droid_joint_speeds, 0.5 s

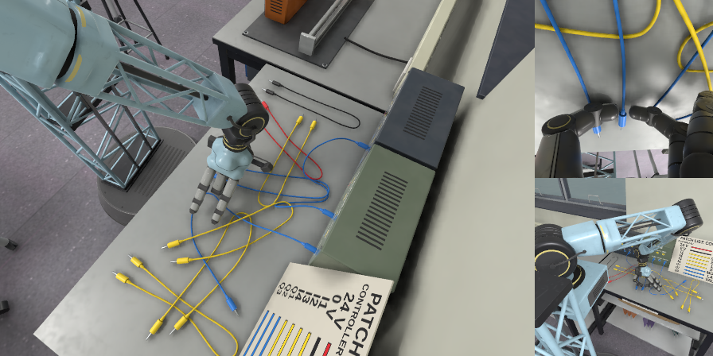R joints 48 86 42 100 -91 55 141, 586 -170 8, -18 -14 -97, -1 -99 14, 14, tips 0 -20 158, 30 120 161, 0 18 160, -30 121 160. Torso joints 858. Camera 811 -469 712, -15 44 -89, 93 37 3

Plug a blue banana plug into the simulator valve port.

[0.00, 0.00, 0.00, 0.00, 0.00, 0.00, 0.00, 0.89, 0.000, -0.002, 0.000, 0.000, 0.000, -0.001, 0.000, 0.000, 0.000, 0.000, -0.002, 0.002, -0.002]
